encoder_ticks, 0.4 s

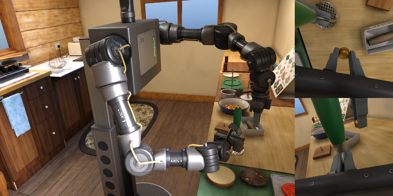R joints 18 16 -26 84 -48 5 -162, 529 -8 76, 34 93 -14, 94 -34 0, 5. L joints 90 -4 -111 56 -72 11 138, 603 34 118, 1 0 -100, 25 97 0, 25. Torso joints 830. Base. Camera 493 -923 632, -35 85 -39, 93 35 -7
2253,2231,1756,3008,1499,2110,201,5,3075,1999,783,2689,1228,2177,3618,25,830,0,0,2048

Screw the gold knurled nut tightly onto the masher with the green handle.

2252,2231,1756,3009,1499,2110,201,0,3230,1999,784,2861,1213,2278,3756,15,830,0,0,2048
